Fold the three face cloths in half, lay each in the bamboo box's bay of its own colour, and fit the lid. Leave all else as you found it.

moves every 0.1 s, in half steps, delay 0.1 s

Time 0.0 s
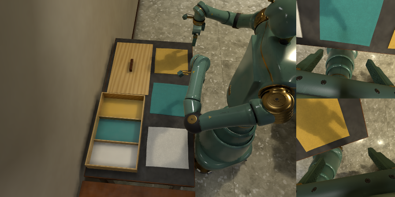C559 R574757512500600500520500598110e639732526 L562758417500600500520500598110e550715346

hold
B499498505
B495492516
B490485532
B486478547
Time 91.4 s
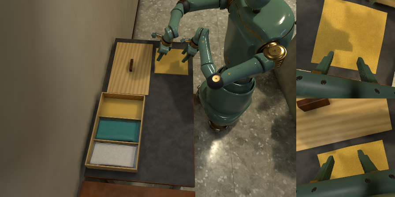C559 R517777493469595503508500600060e557732560 L557777491463593504508499600059e591742419

hold
hold
R502508504 L503508503
R506518508 L505518506
R507524510 L507522510
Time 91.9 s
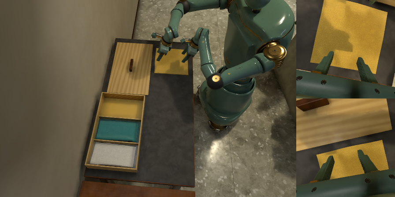C559 R517778494469595503508500600060e557733561 L558779491463593503508500600059e591743420

R507524510 L507522510
R508524507 L506524508
R506524508 L505524506
R503520505 L502520504
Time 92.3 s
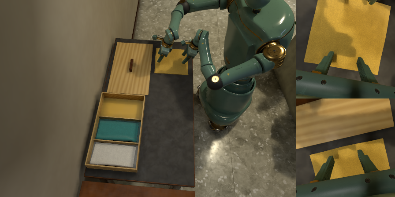C559 R519784496469595503508500600060e558736563 L559784493463593503508500600059e592747421

R501518502 L501516502
R502516499 L502514499
R502514499 L500514500
R500512500 L500512500
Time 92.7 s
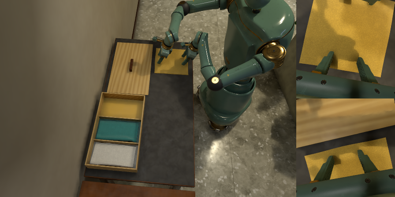C559 R519788496469595503508500600060e559738563 L558787493462593503508500600059e593749421

R500510500 L503508501
R500506500 L503506501
R500506500
L500504500
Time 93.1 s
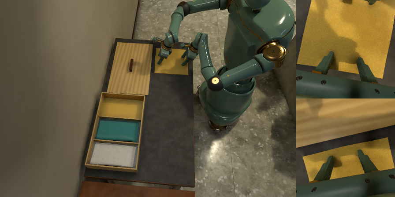C559 R518789496469595503508500600060e559739563 L559789493462592503508500600059e593750421

hold
hold
R500506500500500500490 L500504500500498500492
R500506500500500500490
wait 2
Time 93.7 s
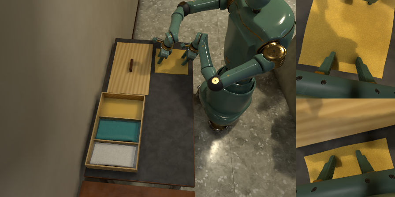C559 R518789496469595503508500600051e559739563 L558789493462592503507500600052e593750422

R501506502500500500495 L501504502499500498493
hold
hold
hold
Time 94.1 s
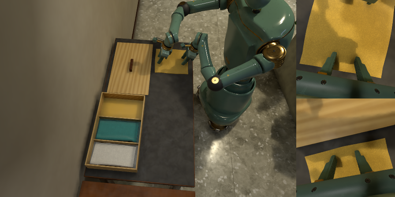C559 R518789496468595503508500600047e559739563 L558789493462593503507500600045e593750422

R500506500501500497492 L502504499502500499493
hold
hold
hold
